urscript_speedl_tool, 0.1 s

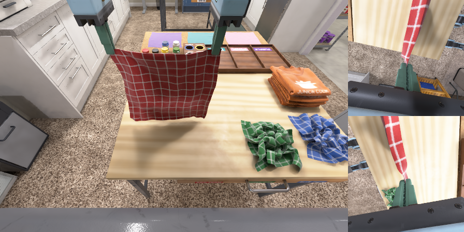R 114 194 379, -1 100 -1, 0 1 100, 2. L -175 193 378, 0 100 -1, 0 -1 -100, 2. Base. Head 0 53. Camera 1270, 0 80 61, 100 0 0

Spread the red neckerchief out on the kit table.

speedl(in_tool([0.007, 0.081, -0.026, 0.00, 0.00, 0.00]), a=5) # right
rq_move(255) # right
speedl(in_tool([0.007, -0.080, -0.017, 0.00, 0.00, 0.00]), a=5) # left
rq_move(255) # left
set_base([0.000, 0.000, 0.00])
set_head([0.00, 0.00])
